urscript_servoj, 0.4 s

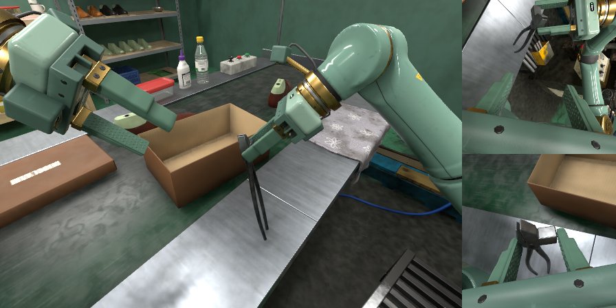R joints 95 29 -44 97 -122 107 -43, 616 -61 880, 7 67 -74, 94 -29 -16, 49. L joints 128 53 -75 115 145 -73 64, 519 81 973, 7 -76 -65, -40 -62 68, 70. Torso joints 74. Head -3 37. Camera 292 -4 1112, 79 -4 -61, -5 -100 0
servoj([1.6512, 0.5130, -0.7605, 1.6975, -2.1252, 1.8650, -0.7428]) # right
rq_move(142) # right
servoj([2.2377, 0.9239, -1.3023, 2.0095, 2.5352, -1.2817, 1.1215]) # left
rq_move(92) # left
set_torso([0.074])
set_head([-0.0503, 0.6495])

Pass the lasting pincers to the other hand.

servoj([1.5975, 0.4979, -0.6869, 1.6722, -2.0141, 1.8472, -0.7962]) # right
rq_move(164) # right
servoj([2.1654, 0.9245, -1.2594, 2.0278, 2.4880, -1.1971, 1.0093]) # left
rq_move(99) # left
